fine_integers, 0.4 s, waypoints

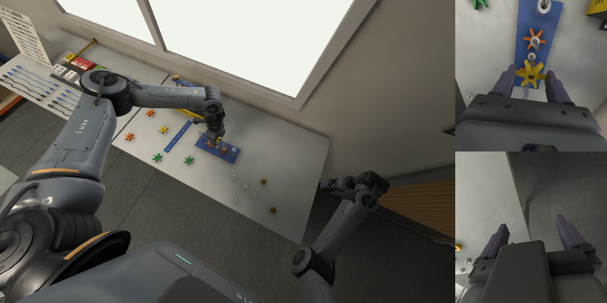R 526 -384 102, 0 0 -100, 0 -100 0, 94. L 493 239 135, 0 0 -100, 100 1 0, 57. Base. Head 28 69. Camera 210 26 850, 32 17 -93, 46 -89 0
52600,-38414,10159,31405,-1,6,9400,49334,23903,13531,-22143,-22274,32,5726,0,0,0,4817,11998

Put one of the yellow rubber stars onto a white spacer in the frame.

52537,-38400,10125,31415,0,2,9400,49381,24017,13110,-22158,-22280,-20,5385,1,2,-1,4814,11999
